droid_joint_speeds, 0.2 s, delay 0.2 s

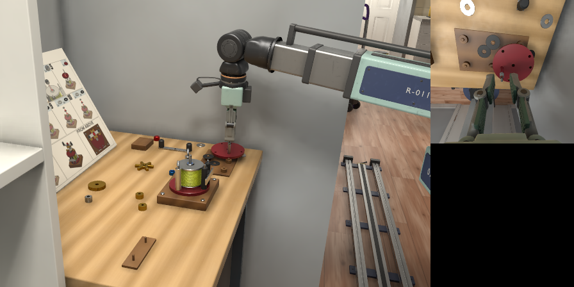R joints 19 96 74 63 -4 -94 -21, 610 -215 84, 0 -8 -100, 1 -100 8, 26. Torso joints 620. Base. Camera 557 847 466, 8 -93 -36, -99 -10 4

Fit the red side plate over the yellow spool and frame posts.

[0.01, -0.08, 0.000, 0.000, 0.00, 0.08, 0.00, 0.73, 0.000, 0.000, 0.000, 0.00]
